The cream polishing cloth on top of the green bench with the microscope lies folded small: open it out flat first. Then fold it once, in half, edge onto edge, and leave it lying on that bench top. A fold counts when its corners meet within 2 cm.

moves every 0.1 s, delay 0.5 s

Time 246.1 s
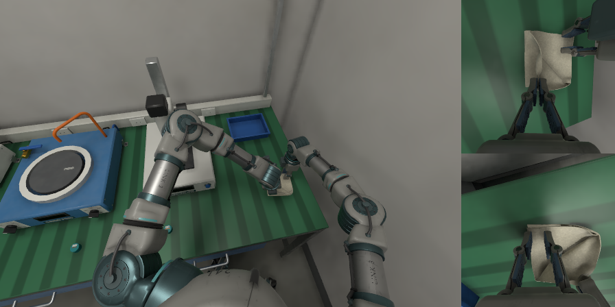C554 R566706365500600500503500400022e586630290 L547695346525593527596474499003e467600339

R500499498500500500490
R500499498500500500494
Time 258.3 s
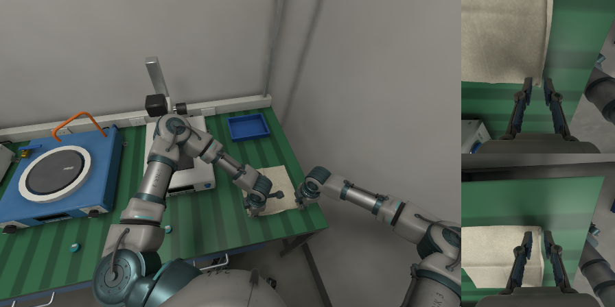C554 R573702327500600500520500402022e620617268 L524701320500600500520500402022e458607342

R500499500500500500478 L500499499500500500478
hold
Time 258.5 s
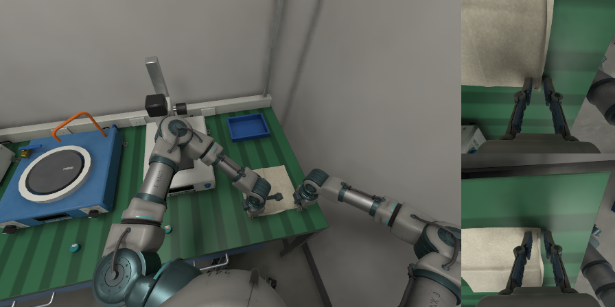C554 R573704326500600500519500402022e619619269 L524704319500600500519500402022e459609342

R500499499 L500499500
hold
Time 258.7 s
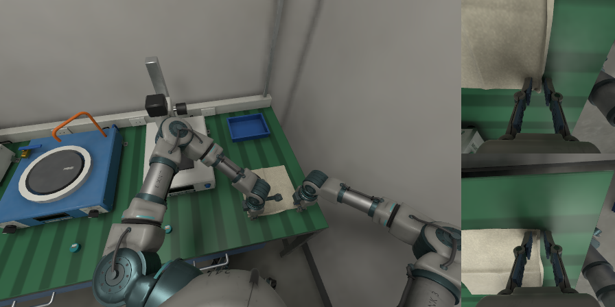C554 R573706326500600500519500402022e619620269 L524705320500600500519500402022e459610342

hold
hold
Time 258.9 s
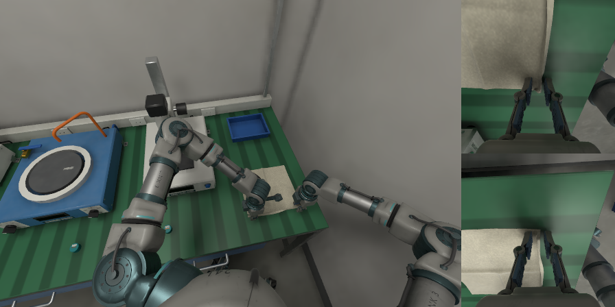C554 R573706326500600500519500402022e619620269 L524705320500600500519500402022e459610342

R499497500 L499497500
R499489503e497493503 L499488503
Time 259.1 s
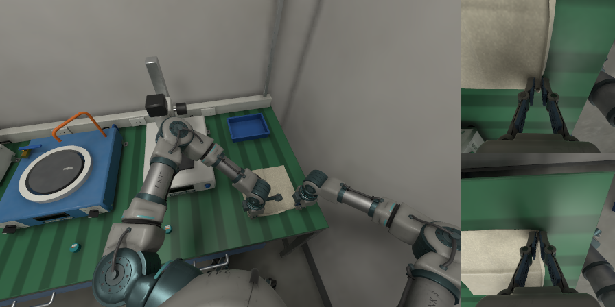C554 R573706326500600500519500402002e619620269 L524705319500600500519500402004e459610342

R498479507 L498477506
R496468513501500500500 L496467512502500500500
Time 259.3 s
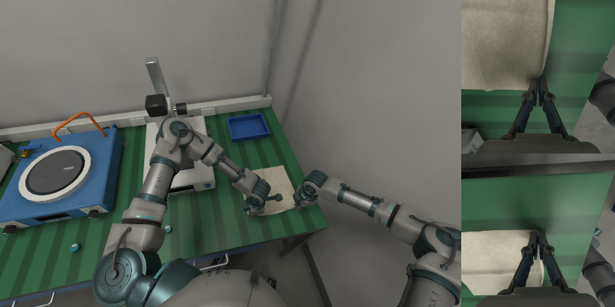C554 R573706326500600500519500402002e619620269 L524705320500600500519500402002e459610342

R495462519503500500500 L495462520503500501500e488475497
R494461527504500501500 L494462528504500501500
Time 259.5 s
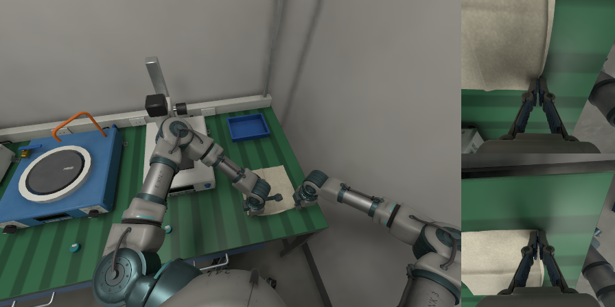C554 R573706326500600500519500402002e619620269 L524705320500600500519500402002e459610342

R493466534505500501500 L494466533505500501500
R491474540506500501500 L493474539506500502500
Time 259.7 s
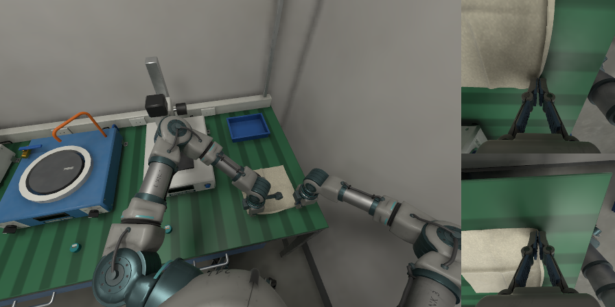C554 R573703328500600500519500402002e619619269 L524703321500600500519500402002e458609342

R491482543508500501500e478498520 L492484544507500502500
R492499541508500501500e478506519 L492500541507500501500e496501500
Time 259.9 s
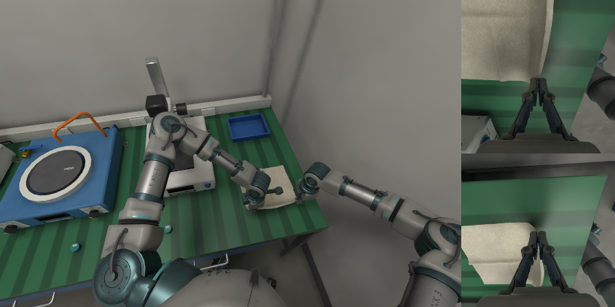C554 R572696331500600501519501402002e618616270 L523695324500600502519502402002e455605342

R493514537508500501500e479516517 L492515536507500501500e501507502
R494524531507500501500e480521515 L494524530507500501500
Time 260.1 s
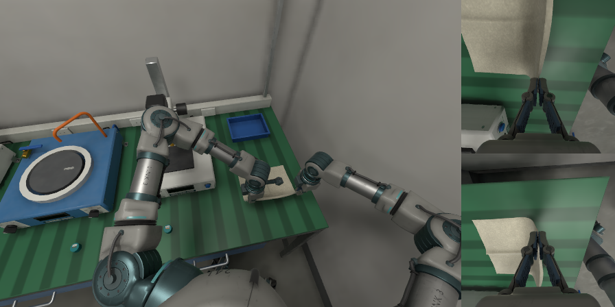C554 R571688338499600504519505402002e617612272 L522687331500600505519505402002e452599341

R495526524506500501500 L496526524506500501500
R498517513 L497516513504500500500
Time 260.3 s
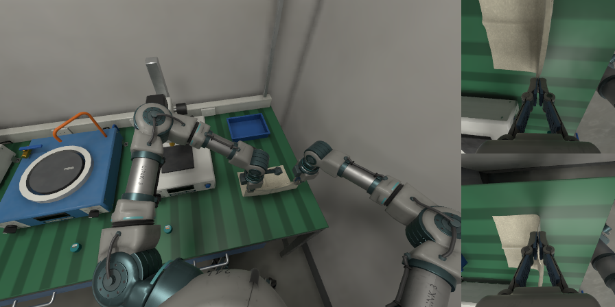C554 R569683347498600509519509402002e613611275 L520682340498600509519509402002e449596341

R500505503503500500500 L499504503
L500499497501500500500
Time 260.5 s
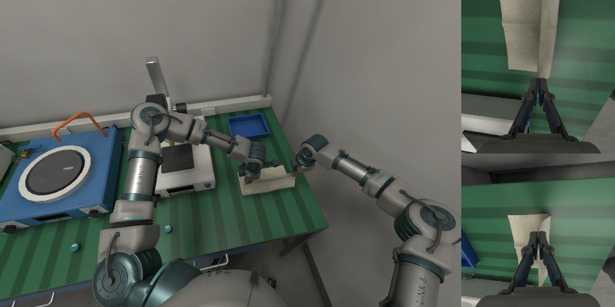C554 R568684356497599513519514403002e608611279 L519683349497599514519514403002e447595340

R500498497
hold
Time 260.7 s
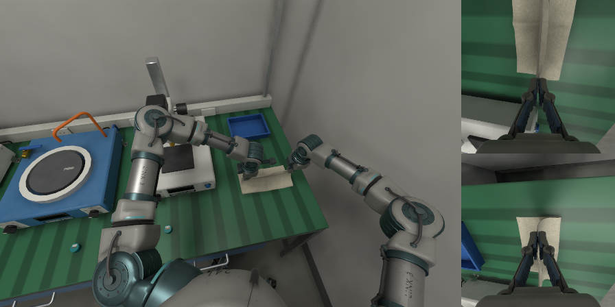C554 R566690363496598517519518403002e604615282 L517689355496598518519518403002e448598341

hold
R501499498 L501499499
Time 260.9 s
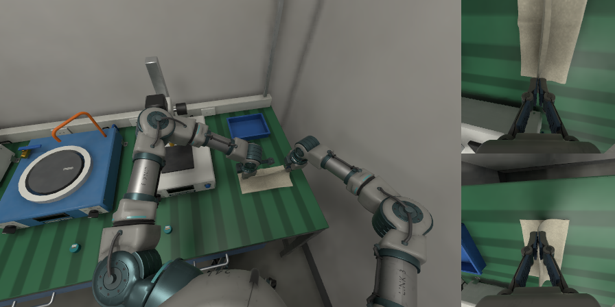C554 R566693365496598519519520404002e601618283 L517692358496598520519520404002e448600340

R501499498 L502499499
hold
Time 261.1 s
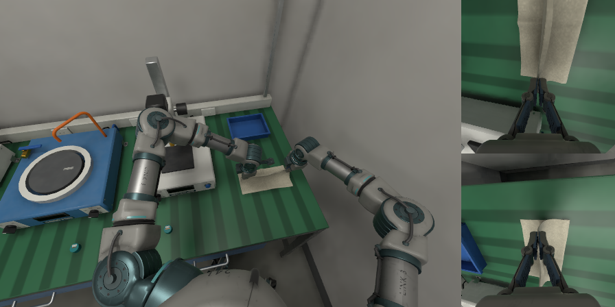C554 R566693365496598521519521404002e602619283 L517692358496598520519521404002e448600341

hold
L500498499
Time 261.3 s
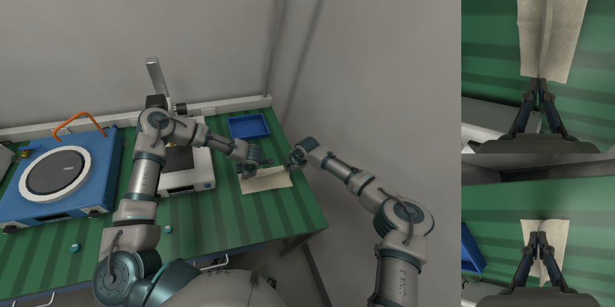C554 R566693365496598521519521404002e602619283 L517692358496598520519521404002e448600341

hold
R499502502502500500500 L499502502502500500500
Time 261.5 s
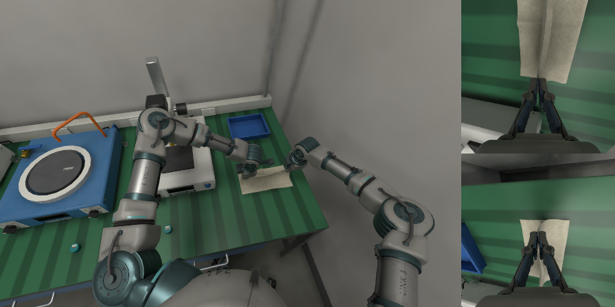C554 R566693365496598521519521404002e602619283 L517692358496598520519521404002e449601341

R497509509504500501500 L497508509504500501500
R495514514505500501500 L495514515505500501500
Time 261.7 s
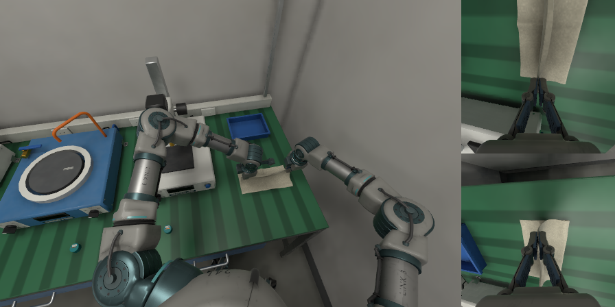C554 R566693365496598521519521404002e602619283 L517692358496598520519521404002e449601341

R493517517506500501500 L494517518506500501500e501517503
R494516517506500501500 L495516517506500501500
R495513514505500501500 L496513514504500500500
